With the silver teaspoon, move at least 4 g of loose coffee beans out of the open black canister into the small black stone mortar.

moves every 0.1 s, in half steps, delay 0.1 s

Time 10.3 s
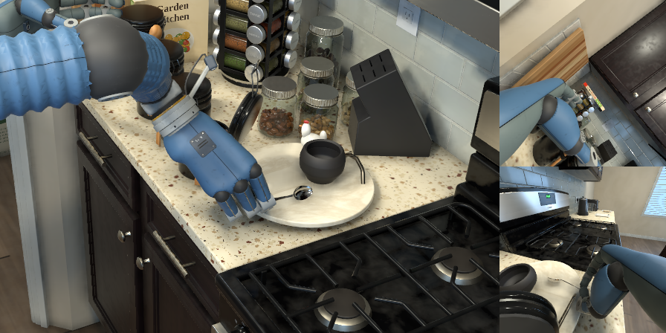C534 R511735573540588525552500415000t530562675i534584678m511571605r481568593e455622493 L425682665598502478478509403154t526517696i537333699m507332700r478331694e304603682

R494474491t500503499i500496498m500500497r500501498
Rt501504499
R498492496
Ri501495497m500501499r500500499
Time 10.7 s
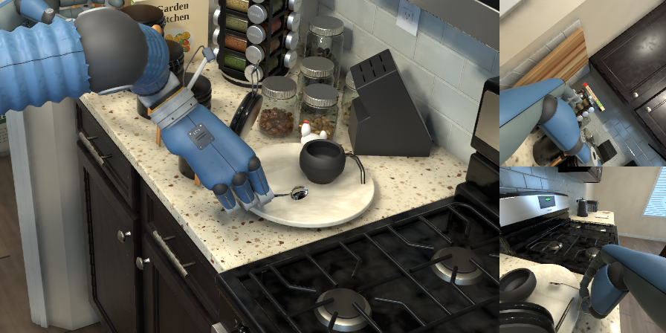C534 R511732572540588525552500415000t530562676i534584678m511571602r481569591e455620491 L425682666598502478478509403154t526517696i537333699m507332700r478331694e304603682

Rt501505498
Ri501495498
R500498497
R501504498500496500500
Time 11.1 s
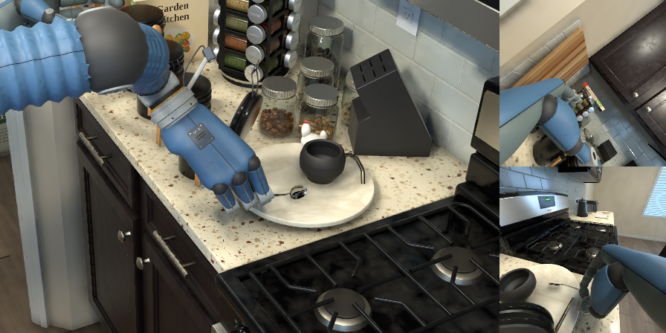C534 R511732572540588524552500415000t530562676i534584679m511572601r481569590e455620491 L425682665598502478478509403154t526517696i537333699m507332700r478331694e304603682

R504512498500492500500
R507524497500486500500
R510530497500482500500i501495497
R510530497500484500500
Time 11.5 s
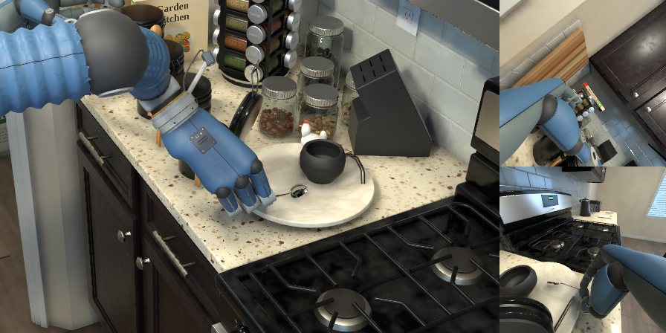C534 R512735573538588526557500418000t530562676i534584679m511572601r481569590e455621490 L425682666598502478478509403154t526517696i537333699m507332700r478331694e304603682

R507524497
R502516497503494500500
R500510497
hold
